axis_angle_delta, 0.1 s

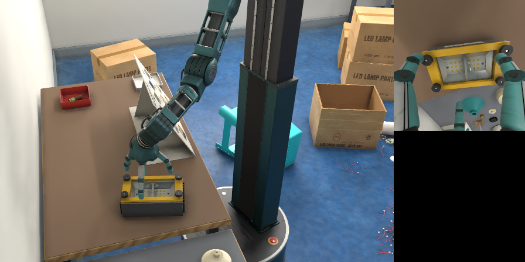R 529 157 123, -1 0 -100, -35 94 0, 148, tips 0 -85 152, 73 42 153, -73 42 152. Base. Camera 1018 1181 1117, -45 -67 -58, -83 56 0

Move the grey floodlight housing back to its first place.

position: 0.7 -0.2 -0.2; rotation: 0.01 -0.02 1.00 25.5; thumb: 0.0 0.0 0.0; index: 0.0 0.0 0.0; middle: 0.0 0.0 0.0
base: 0.0 0.0 0.0
